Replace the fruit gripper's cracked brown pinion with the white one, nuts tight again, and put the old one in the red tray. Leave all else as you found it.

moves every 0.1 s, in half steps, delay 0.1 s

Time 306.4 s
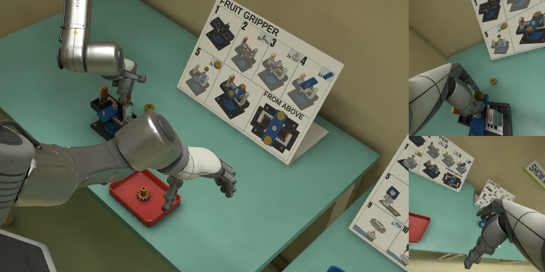C545 R510718433499600500589501545104t509490633i525612635m507613635r489613631e442623357 L467759543499600500480500402012t515470634i516430636m507453580r489456571e430665587

L497496501500502500500t500498499i500503499
L497498501500508500500t501492498i501509497m500500499r500500499
L498498499500538500500t501486496i502514495m500500496r500500497
L498498499501570498500t501484495i502516495e493466521
L496498501499592497500t501484495m500500497r500500497
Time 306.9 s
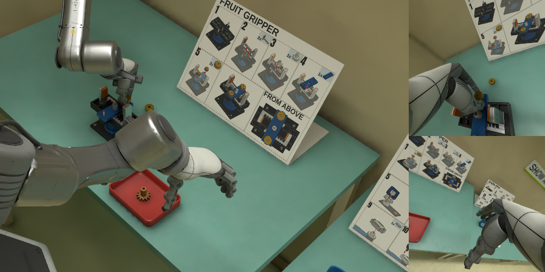C545 R510719433499600500589501545104t509490633i525612635m507613635r489613631e442623357 L467759542498600501461500408010t515468634i517432635m507453577r489456569e429661590

L496498501498602499500t501484496m500500497r500500497e474456548
L498496499498606499500t501485496m500500497r500500497
L498496499498604499500t501485496m500500497r500500497
L497498501498600499500t501485495m500500497r500499497e449484566
L497498501498596499500t501485495m500500497r500499497
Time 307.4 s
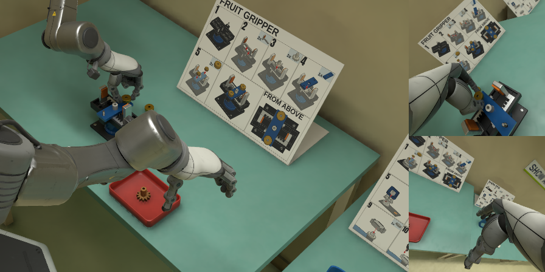C545 R510718433499600500589501545104t509490633i525612635m507613635r489613631e442623357 L466759542500600502403500476010t515468634i516432635m507452573r489456564e420652604

L497496503498592499500t501484495m500500497r500499497
L497498503497590501500t501484496m500500497r500499498
L499498502496588501500t501485496m500499497
L499496502496586501500t501485496r500498499
L499496502497586501500t501484495
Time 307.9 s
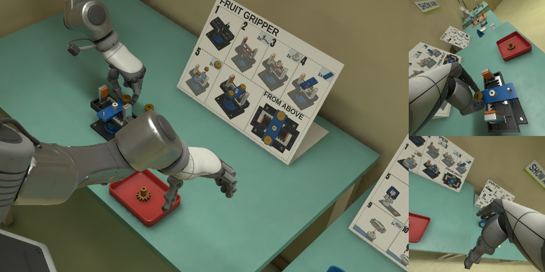C545 R510718433499600500589501545104t509490633i525612635m507613635r489613631e442623357 L465759542501600502417500556010t515468634i516432635m507452568r489455561e411649613

L499496502497590501500t501484495
L499496502497596501500t501484495e507532492
L499498504497602501500t501484495
L499498504499606502500t501484495
L499498502499608502500t501485496
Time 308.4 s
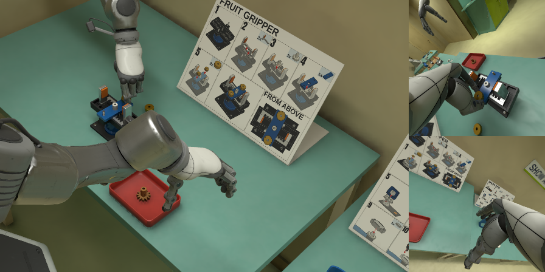C545 R510718433499600500589501545104t509490633i525612635m507613635r489613631e442623357 L465759543502600500491500600010t516467634i516431635m507451568r489453560e415656609

L499496502500608500500t501486496i503516495
L499496502500608500500t501486496
L499496502501610503500t501486496
L500496500504610501500t500486496
L500498500504608501500t500486496e555496396
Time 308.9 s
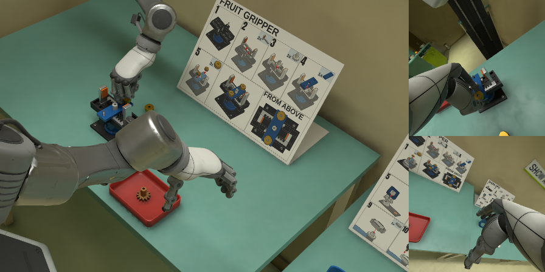C545 R510719433499600500589501545104t509490633i525612635m507613635r489613631e442623357 L465759544501600498580501560010t516467634i517431636m507451568r489453560e430659588

L498498499502608501500t500486496
L498498499502608501500t500486496e532498422
L498498499503608499500t500486496e525498437
L498498499503608499500t500485496e520488445
L498498499503608499500t500485496e513480460
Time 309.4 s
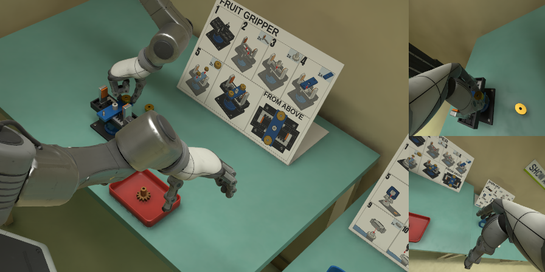C545 R510718433499600500589501545104t509490633i525612635m507613635r489613631e442623357 L466759544499600498594500465010t516468634i517432635m507451568r489453560e438655571

L498496499503600499500t500485496
L498496499502584501500t501485496
L496498499502550501500t501485496
Lt501485496
L498496499501502498500t501485496
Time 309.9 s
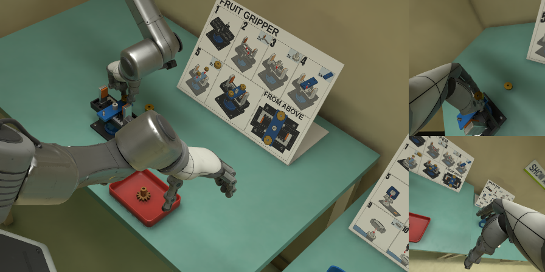C545 R510718433499600500589501545104t509490633i525612635m507613635r489613631e442623358 L467759543498600500548501413010t516468634i517432635m507451568r489453560e439649565

Lt501485496
Lt501485496
Lt500489497i501512497
L498498499t500496499i500504499
L498498499500498500500t500501500i501500500
Li501500500
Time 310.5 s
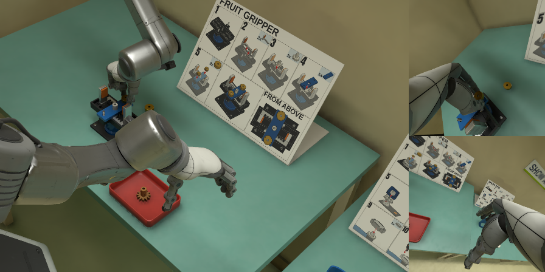C545 R510718433499600500589501545104t509490633i525612635m507613635r489613631e442623358 L467759543499600500549501413011t516468634i516430636m507451568r489453560e439649565

L496496501500492500500t500501500i500500499
L496492499500464500500t500501500i500500499
L498488499498432499500t500503500i500498500
L497488501498408499500i500498500
L497488503500394500500
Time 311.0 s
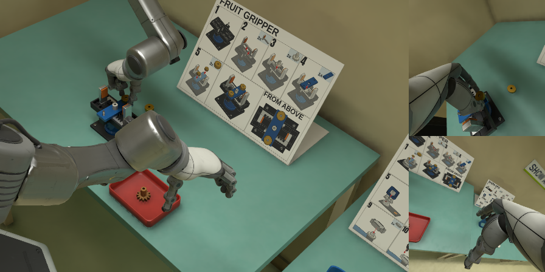C545 R510718432499600500589501545104t509490633i525612635m507613635r489613631e442623358 L467757543499600499576500435015t515471634i517428636m507451568r489453560e438654570

L497492503500388500500m500501502r500501502
L497498503498388499500m500501506r500502505
L497500503498386499500m500502508r500501506
L497500503498386499500i499500500m499501508r500501506
L495500503498388499500m499500506r500501505e452514583
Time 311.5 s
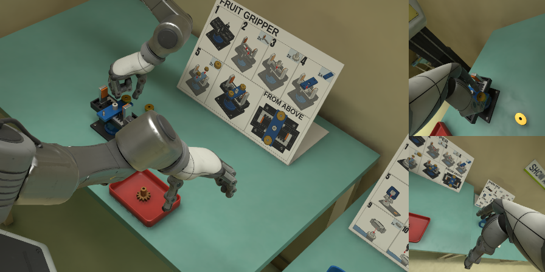C545 R510718433499600500589501545104t509490633i525612635m507613635r489613631e442623358 L466756544500600500595500532016t515472634i517427635m507453574r489455566e430663588

L495500503496388499500m500500502r500502504
L495498503497386497500m500500502r500501503
L495500503499386497500m500500502
L496498501498388499500
L496498501497388497500
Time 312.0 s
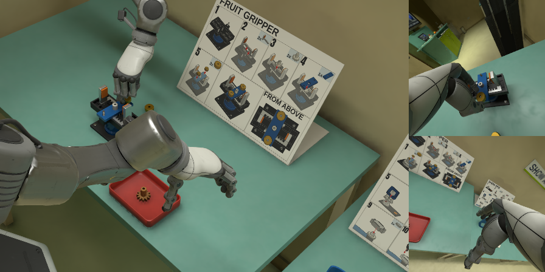C545 R510718433499600500589501545104t509490633i525612635m507613635r489613631e442623357 L465757544500600501520499598016t515472634i516426635m507454579r489456571e414661610

L497498501497388497500
L496498499497392497500
L497498497499404497500
L495496496499416497500
L496496499501420498500e551428441
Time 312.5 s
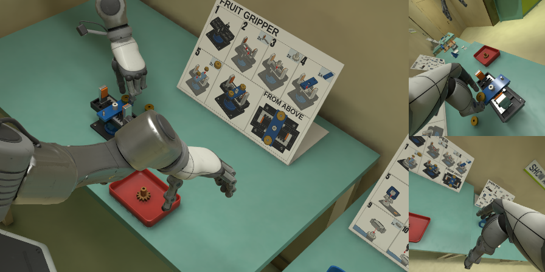C545 R510718433499600500589501545104t509490633i525612635m507613635r489613631e442623357 L465757542500600500431500573016t515472634i516426635m507454580r489456571e414644610

L496496501501420498500
L495498503503418497500e531490464
L495498503503416497500e514530488
L492502504504412499500e502570507
L492502504504404501500e509584497
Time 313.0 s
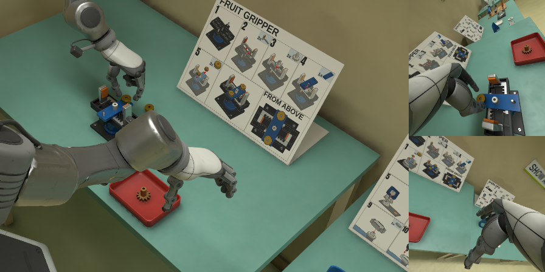C545 R510718433499600500589501545104t509490633i525612635m507613635r489613631e442623357 L467756542500600499400500505016t515472634i516426635m507454580r489456571e420645604

L493502502504396501500e528564467
L494500498504392499500e542554442
L495504496504394499500e542552436
L495506496504398499500
L494510498504406501500e529550444
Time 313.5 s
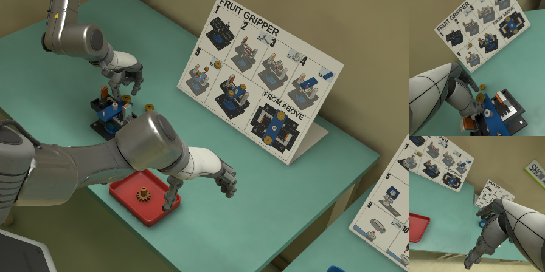C545 R510719432499600500589501545104t509490633i525612635m507613635r489613631e442624357 L467758542499600499439499421016t515472634i516426635m507454580r489456571e427661593

L494512498504422501500
L496508499504454501500
hold
hold
Lt500499500i500502500
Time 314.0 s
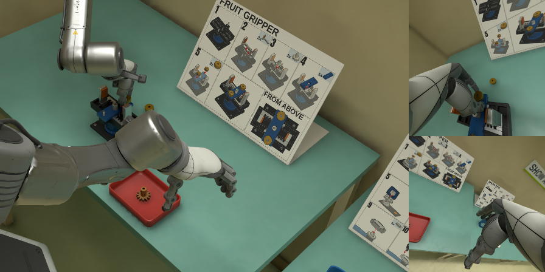C545 R510718433499600500589501545104t509490633i525612635m507613635r489613631e442623357 L467760543499600500481500402016t515472634i516426635m507454580r489456571e429666588

L496498501t500496500i500505500
L496498501500504500500
Lt500496500i500505500
L497496501t501496500i500500499
L497496501500508500500t500497499i501506498
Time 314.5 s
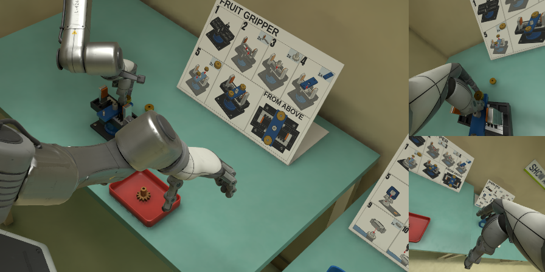C545 R510718433499600500589501545104t509490633i525612635m507613635r489613631e442623357 L467759543499600500479500402011t515469634i516429636m507454580r489456571e429666588

L497498501501538498500t501489497i502514496m500499498r500500498
L499498502501568498500t501482494i503521494m500500496r500500497e489470526
L497498501500592500500t502480493i504521493r500500497e484456537
L497498501498602499500t502479493m500500497r500500497
L497496501498606499500t502479493m500500497r500500497e468456553
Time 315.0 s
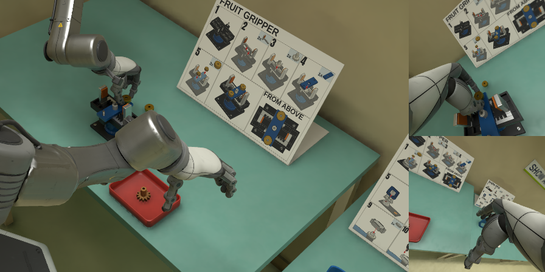C545 R510718433499600500589501545104t509490633i525612635m507613635r489613631e442623357 L467760542499600502426501433009t516468634i518432635m507453576r489456568e426658595

L499496502498606499500t502479493i502519493m500500497r500500497
L497498501498602499500t502479493m500500497r500499497e447478567
L497496501498598499500t502479493m500500497r500499497
L497496501498594499500t502479493m500500497r500499497
L497496501496590501500t502479493m500500497r500499497
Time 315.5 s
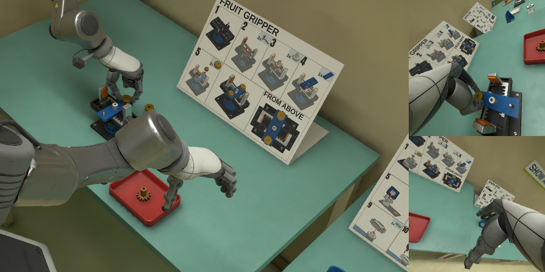C545 R510718433499600500589501545104t509490633i525612635m507613635r489613631e442624357 L466759542501600503402500519009t516468634i517433635m507453571r489455563e415651609

L497496503496590501500t503479493m500499497
L497496503498590499500t503479493r500499498
L497498501498590499500t503479493m500499498r500499499
L499498502497592501500t503479493
L499498502497598501500t503479493e513528487
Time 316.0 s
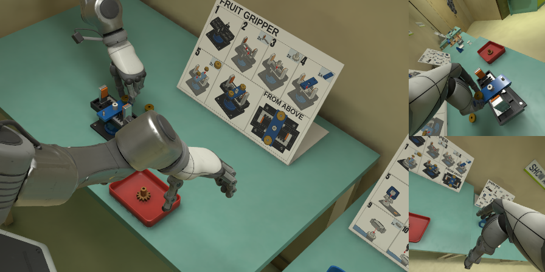C545 R510718433499600500589501545104t509490633i525612635m507613635r489613631e442624357 L465760542502600501448500585010t516468634i517432635m507452568r489454560e411651613

L499498502499604502500t503479493
L499498502499604502500t503479494
L500498500499602502500t503480493
L498496499499592502500t503480493
L498496499501582503500t503480493
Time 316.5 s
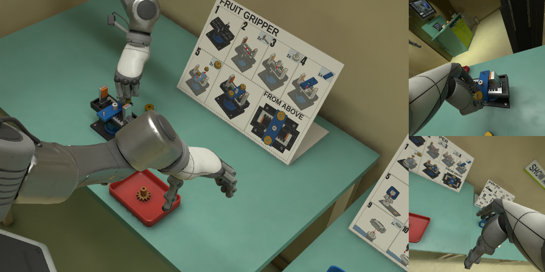C545 R510719433499600500589501545104t509490633i525612635m507613635r489613631e442623358 L465760544502600498536501593010t516467634i517432635m507452567r489454560e421657602

L498496499502568501500t503480493
L498496499502558501500t503480493
L500496500502552501500t503480493
L500496500502548501500t503480493
L498496499500546500500t503480493
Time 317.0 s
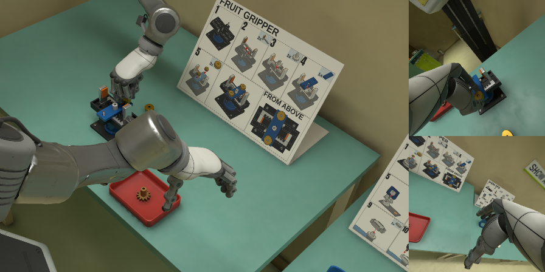C545 R510718433499600500589501545104t509490633i525612635m507613635r489613631e442623358 L465759544500600498579501561009t516467633i517432635m507452567r489454560e429658589

L498496499500546500500t503480494i503520493
L498496499502546501500
L498496499502544501500
L498496499500534500500
L496496499501522498500t502480493
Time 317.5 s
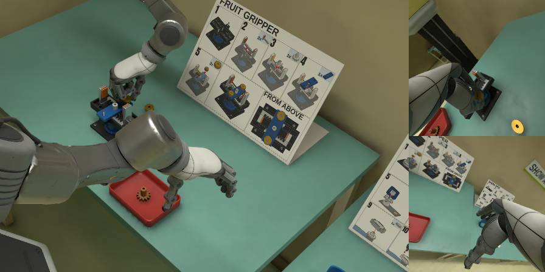C545 R510719433499600500589501545104t509490633i525612635m507613635r489613631e442623358 L466759544499600498596501527009t516467634i516431635m507452567r489454560e434658581

L496498501503516499500t502480493
L497498501502516501500t502480493
L498496499500516500500t502480493
L497498501500500500500t502480493
Lt502480493
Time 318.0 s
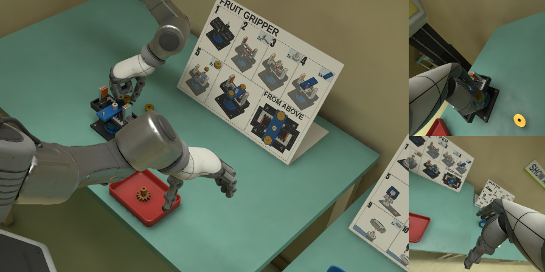C545 R510719433499600500589501545104t509490633i525612635m507613635r489613631e442623358 L466759544499600499598501517009t516467634i516431635m507452567r489454560e435658578

Lt502481493
L496498501t502481493
Lt502480493
Lt502482494i503518494
L497498501t501492498i501508498
L497498501500498500500t500501500i500499500
hold
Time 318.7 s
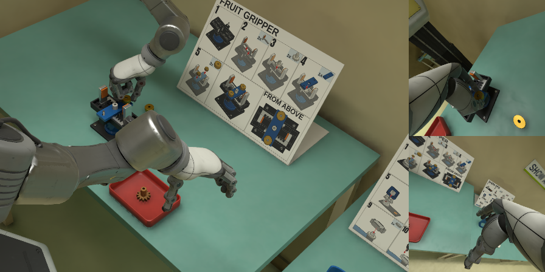C545 R510718433499600500589501545104t509490633i525612635m507613635r489613631e442623358 L466759544499600499598501519011t516468634i516431635m507452567r489454560e435658579

L497498501501502498500t500501500
Li500500499
L496496499500500500500t500502500i500499500
L496484499t499506500i500495500m500501502r500501502
L497468501t499507500i500494500m500501506r500501505
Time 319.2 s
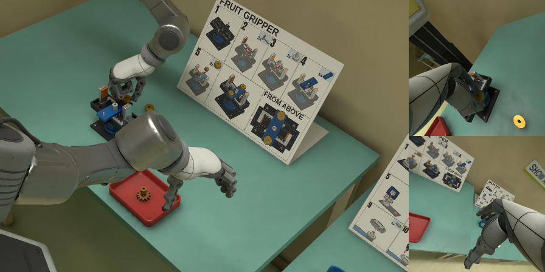C545 R510719433499600500589501545104t509490633i525612635m507613635r489613631e442623358 L466758544499600499598501519015t515471634i516428635m507452568r489454560e435657579

L505460510500480500500t499504500i500496500m500502508r500503507
L513462519500454500500m500501508r500502507
L522478528499434497500m500500507r500501506
L529498535499424497500m500499504
L531514535498420499500r500500502
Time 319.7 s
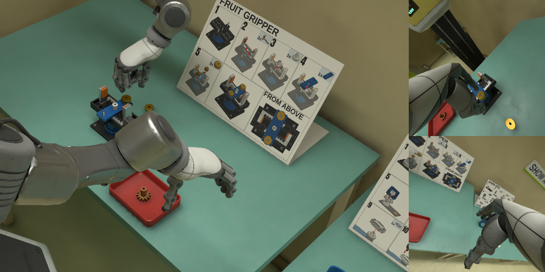C545 R510718433499600500589501545104t509490633i525612635m507613635r489613631e442623358 L471752549501600499581500559021t514475634i516423635m507453579r489456570e430655589

L533524536500418500500m500500501r500500501
L531540535501418498500e472538541
L529556533499422497500e469548536
L523570526499440497500e475556519
L513576517501460498500e485564501
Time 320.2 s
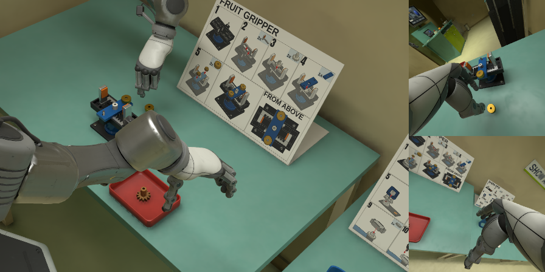C545 R510718433499600500589501545104t509490633i525612635m507613635r489613631e442623358 L479764557500600500525500597021t514475634i516423635m507454580r489456571e422665599

L506562506501480498500
L500544500
L498522499501498496500
L496508501
hold
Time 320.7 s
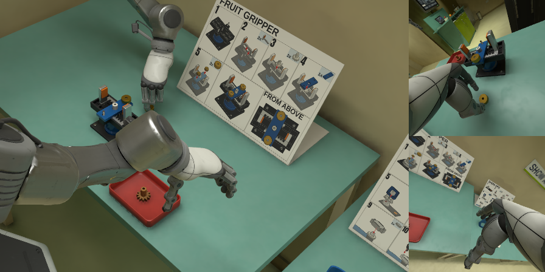C545 R510719433499600500589501545104t509490633i525612635m507613635r489613631e442623358 L480774558501600501515499599021t514475634i516423635m507454580r489456571e421674598

hold
hold
L497504501
L497510501498502499500
L496514501
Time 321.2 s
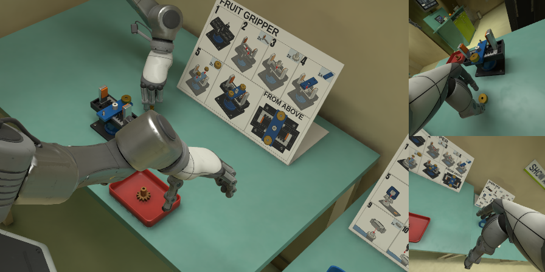C545 R510718433499600500589501545104t509490633i525612635m507613635r489613631e442623358 L480775558501600500516500599021t514475634i516423635m507454580r489456571e421675598

L496516501
L496514501
L494512498
L496508499
L496504501
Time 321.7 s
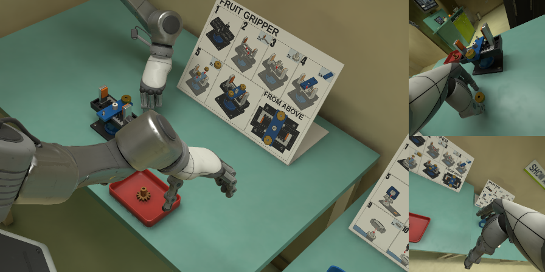C545 R510718433499600500589501545104t509490633i525612635m507613635r489613631e442623358 L479779557501600500516500599021t514475634i516423635m507454580r489456571e421678596

hold
hold
hold
L497498501500498500500t500498500i500503500
Lt501496500i500504500
L497498501500500500500i500504500
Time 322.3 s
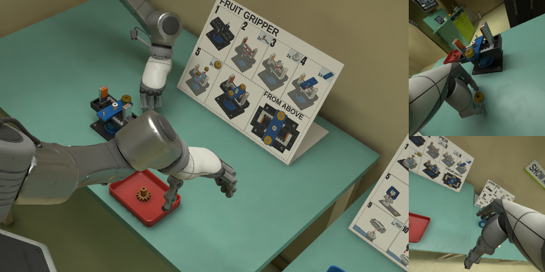C545 R510718433499600500589501545104t509490633i525612635m507613635r489613631e442623358 L479780558501600500516500599018t515473634i516425635m507454580r489456571e420679596

Li500504500
L497498501t500498500i500504500
Lt500498501i500504500
L497496501t500497501i500504500
Lt500497500i500505500
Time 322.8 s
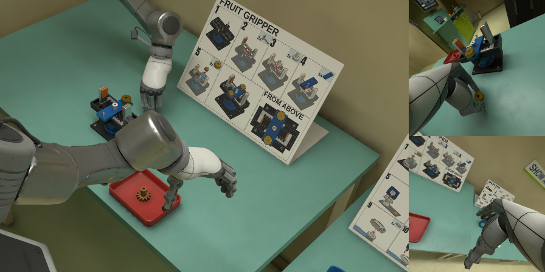C545 R510718433499600500589501545104t509490633i525612635m507613635r489613631e442623358 L479779558501600500516500599012t515470634i516430636m507454580r489456571e420679596

Lt500499500i500501500
L496496501t501493498i501506498m500499499r500500499
L497484501t501487496i502512496m500500497r500500497
L499472502t501483495i502515495m500500496
L497470501t501485495r500500497
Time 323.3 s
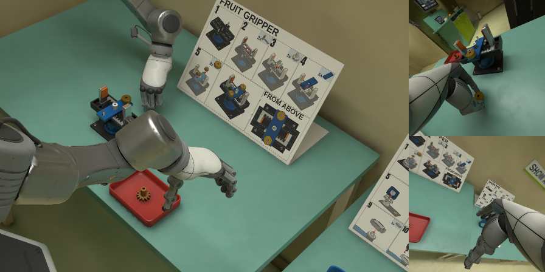C545 R510718433499600500589501545104t509490633i525612635m507613635r489613631e442623358 L480777558501600500516500599010t515468634i517432635m507453577r489456569e420676598

L496474499t501485496i502515495m500500497r500500497
L497484501t501485496m500500497r500500497
Lt501485496m500500497r500500497
Lt501485496m500500497r500499497
Lt501485496m500500497r500499497
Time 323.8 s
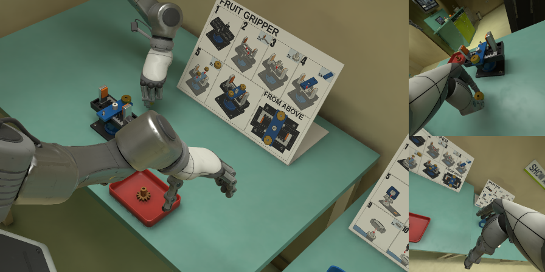C545 R510718433499600500589501545104t509490633i525612635m507613635r489613631e442623358 L480773558501600500516500599010t515468634i516432635m507453573r489456564e420673599

L496494499t501485496m500500497r500499497
L494476498500496500500t501485496m500500497r500499498
L492456498500488500500t501485496m500499498r500499498
L483438488500464500500t501485496m499499498r500499499
L473432481500438500500t501485496m499499499r500499499
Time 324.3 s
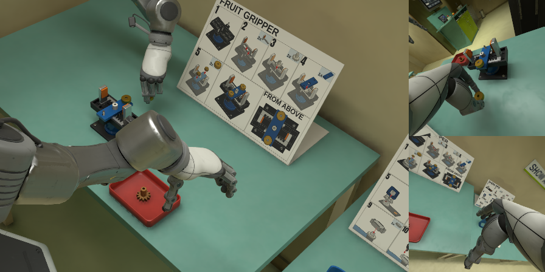C545 R510719433499600500589501545104t509490633i525612635m507613635r489613631e442623358 L478766557501600501503499600010t515468634i516432635m507452568r489454561e418665605

L467436472498420499500t501485496
L464452467498414499500t501485496
L464464467498410499500t501485496
L466472468498410499500t501485496
L466478468498410499500t501485496
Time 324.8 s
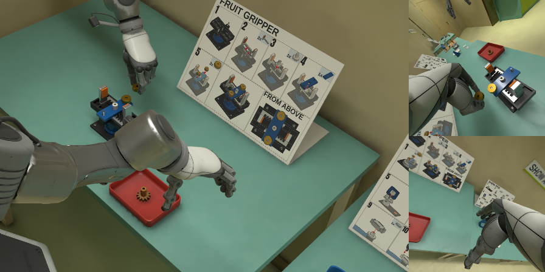C545 R510718433499600500589501545104t509490633i525612635m507613635r489613631e442623357 L470754548500600501432500573010t515468634i516432635m507452568r489454560e410645613

L466482468501410498500t501485496e530452466
L466486468501410498500t501485496e529492469
L466492470502410501500t501485496e523536482
L463494471502408501500t501485496e533552469
L463494471504410501500t501485496e548546448
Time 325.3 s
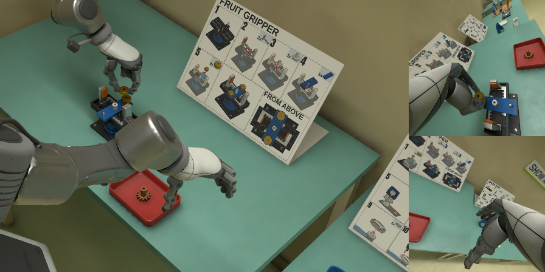C545 R510718433499600500589501545104t509490633i525612635m507613635r489613631e442623358 L463750539500600499400500498010t515468634i516432635m507452568r489454560e416645607

L464494467504410501500t500485496e557544434
L467498466504410501500t500485496e558550424
L467504466504412501500t500485496e552554422
L468508469504418501500t500485496e542558427
L474514475504432501500t500485496
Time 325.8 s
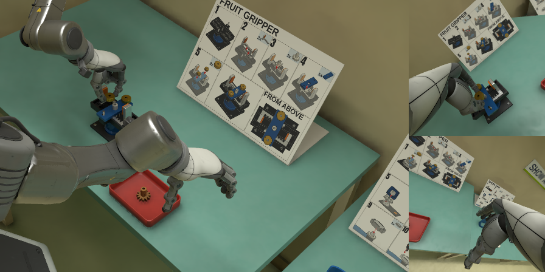C545 R510718432499600500589501545104t509490633i525612635m507613635r489613631e442622358 L456750531499600500433499426010t515468634i516432635m507452568r489454560e429658591

L481520481502452501500t500485496
L487522489502474501500t500485496
L493520496t500485496
L498512499t500485496
Lt500485496
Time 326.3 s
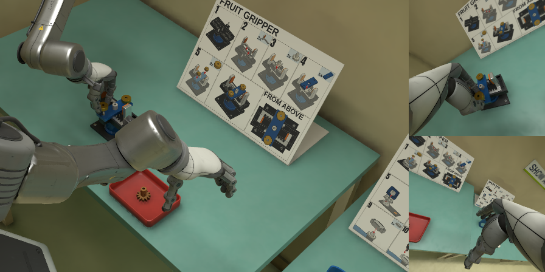C545 R510718433499600500589501545104t509490633i525612635m507613635r489613631e442623358 L453755529499600500451500413010t515468634i516432635m507452568r489454560e431666585

Lt500485496
Lt500485496
Lt500485496
Lt500485496
Lt500485496
L497500501t500485496
L495502503t500485496
L495504503t500485496
L497506501t500485496
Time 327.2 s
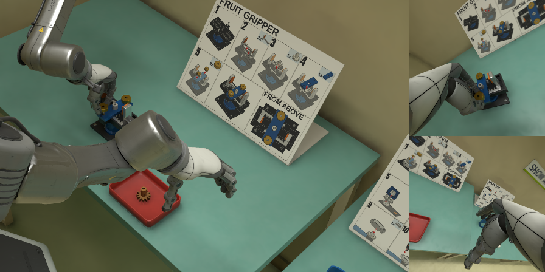C545 R510718433499600500589501545104t509490633i525612635m507613635r489613631e442623358 L453756529498600500451500413010t515468634i516432635m507452568r489454560e431667585

L500508500t500485496
L500508500t500485496
L498510499t500485496
L497508501t500485496
L497504501t500485496
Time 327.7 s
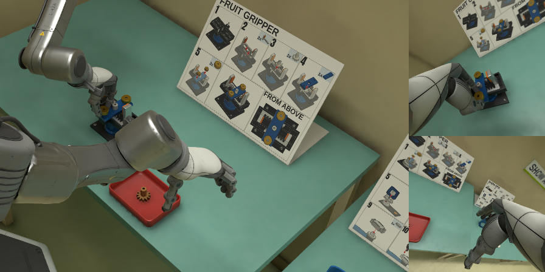C545 R510718433499600500589501545104t509490633i525612635m507613635r489613631e442623358 L454758529498600501451500413010t515468634i516432635m507452568r489454560e430669585

Lt500485496
Lt500485496
Lt500485496
Lt500485495
Lt500485495
L498500499501506498500t500485496
L498500499501538498500t500485496e500476506
L498500499500572500500t500485496e487472534
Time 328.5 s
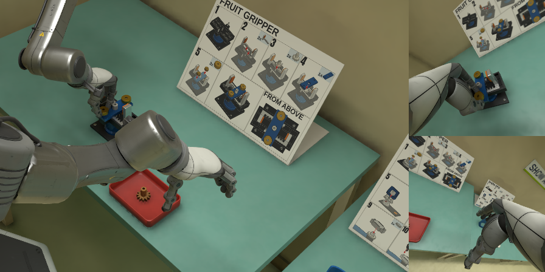C545 R510718433499600500589501545104t509490633i525612635m507613635r489613631e442623358 L454759529499600501447500415010t516468634i516432635m507452568r489454560e430667585

L498500499498594499500t500485496
L497498501498604499500t500485496
L497498501498606499500t500485496
L497498501497602501500t500484496e455462567
L497498501497596501500t500484496
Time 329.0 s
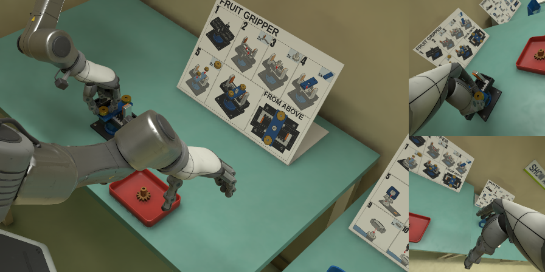C545 R510718433499600500589501545104t509490633i525612635m507613635r489613631e442623358 L453759528500600502401500488010t515468634i517433635m507452568r489454560e423656600

L497498501498590499500t500484496
L497498501496588499500t500484495
L497500501497586501500t500484495
L497498501497584501500t500484495
L497498501497582501500t499485496
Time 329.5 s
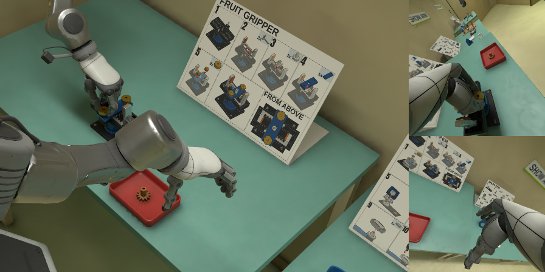C545 R510718433499600500589501545104t509490633i525612635m507613635r489613631e442623358 L452759528501600502424500565010t515468634i517432635m507452568r489454560e415649609

L497498501497584501500t499485496
L497498501497588501500t499485496
L497498501499596502500t499485496e518524483
L499500502499604502500t499484496
L499500502501608503500t499484495
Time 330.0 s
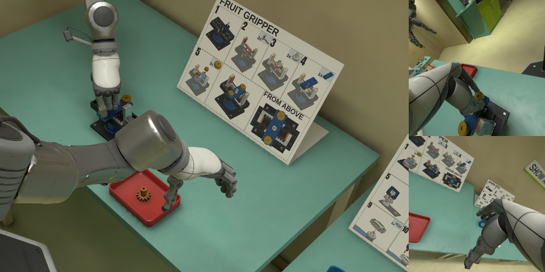C545 R510718433499600500589501545104t509490633i525612635m507613635r489613631e442623358 L452759529502600500497500600010t516468634i516432635m507452568r489454560e418652606

L500498500499610502500t499485495
L500498500501610503500t499486496
L500498500501610503500t499486496i503516495
L498498499502612501500t499486496
L498498499502610501500t499486496e551490395
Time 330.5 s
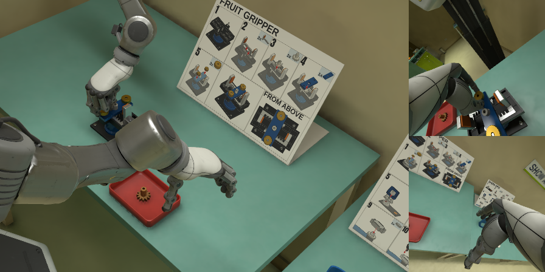C545 R510719432499600500589501545104t509490633i525612635m507613635r489613631e442623358 L452759530501600498584500555010t516468634i517432635m507452568r489454560e431655586

L498498499502612501500t499485496e543494400
L498498499502610501500t499485496e532500414
L498498499503612499500t499485496
L498498499503612499500t499485495e520482425
L498498499503610499500t499485495
